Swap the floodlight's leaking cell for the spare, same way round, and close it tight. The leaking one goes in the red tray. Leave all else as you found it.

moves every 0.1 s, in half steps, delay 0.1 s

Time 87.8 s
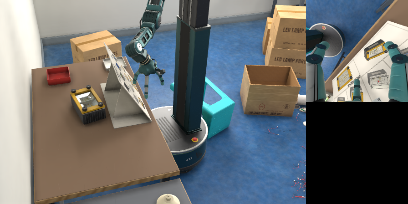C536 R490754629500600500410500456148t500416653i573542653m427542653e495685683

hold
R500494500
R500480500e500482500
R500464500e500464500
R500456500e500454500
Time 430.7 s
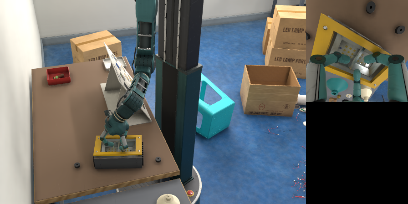C536 R460762526500600501600500503038t500473636i523513636m476514636e489697591

Ri483489488m517488488
R500500500i483488489m517488489
R500504500i483488489m517488489
R500508500i483488488m517488488
R500510500i483488488m517488488
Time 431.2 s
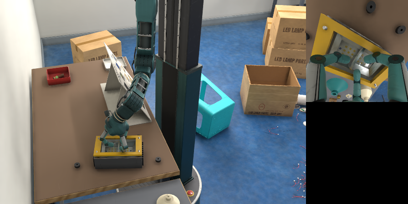C536 R460763526500600501600500503038t500473636i523513636m476514636e489697591

R500510500i483488488m517488489
R500506500498500501500i483488488m517488489
Ri483488488m517488489
Ri483488488m517488489
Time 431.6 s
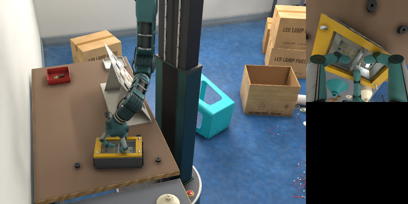C536 R460764526500600500600500503038t500473636i523513636m476514636e488697591

Ri483488489m517488489
Rt500511494i487491492m513490492
Rt500504498i495497498m505496498
Rt500499500i500500501m500500501
Rt500498500i501501500m499501500
Rt500498500i501501500m499501500
Rt500498500i502501500m498501500
Rt500497500i503502500m497502500
hold
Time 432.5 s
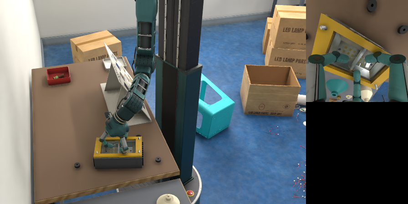C536 R460764526500600500600500503043t500470636i526515637m474515637e489697591

R500498500
R500484500i502501500m498501500
R500468500m499500500
R500456500
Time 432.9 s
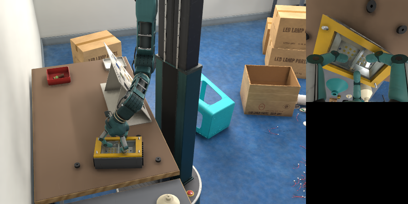C536 R460762526500600500600500503048t500468636i528516636m472516637e489697591

R501452502i499500500m501500500
R500456500
R500464500
R500478500
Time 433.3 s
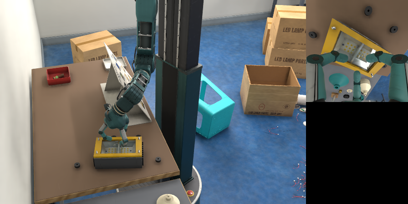C536 R460753526500600500600500503048t500468636i528516636m472516637e489697592

hold
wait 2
Rt500498502i502501502m498501502
Rt500488511i511507511m489506511
Rt500473516i528516517m473516517
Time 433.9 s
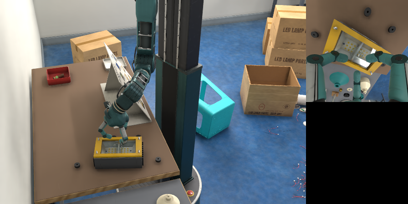C536 R460751526500600500600500503048t500467637i528516637m472516637e489697592

Rt500457513i536521513m464521513
Rt500467505i531518504m469518504
Rt500477499i519511499m482511499
hold
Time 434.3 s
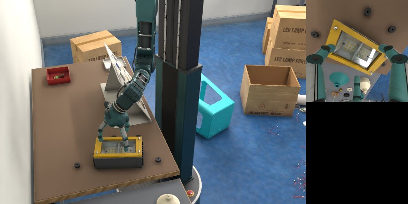C536 R460751526500600500600500503133t500425654i565537654m435538654e489697592

hold
hold
hold
R470500491500492500500t500511500i495497500m505497500
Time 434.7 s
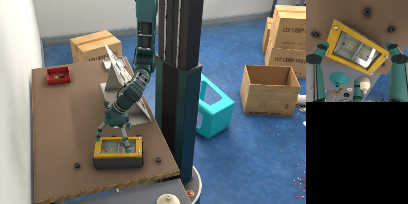C536 R460751526500600500600500503148t500415652i574542652m427542653e489697592

R438500484500482500500t500513500i490494500m510494500
R401498474500472500500t500511500i490494500m510495500
R380500470500464500500t500507500i491495500m509495500
R366500465498462501500t500505500i491495500m509495500
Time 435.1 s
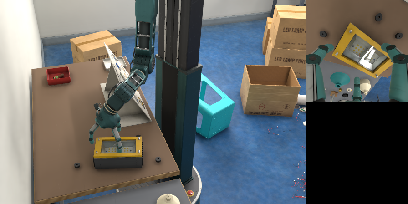C536 R449751523500600500599500515129t500428653i564537653m437537653e486696589

R366506465499462503500t500504500i491495500m509495500
R384536470499466503500t500505500i491495500m509495500
R411566478499474503500t500507500i490494500m509495500
R451576489498484501500t500508500i490494500m509495500
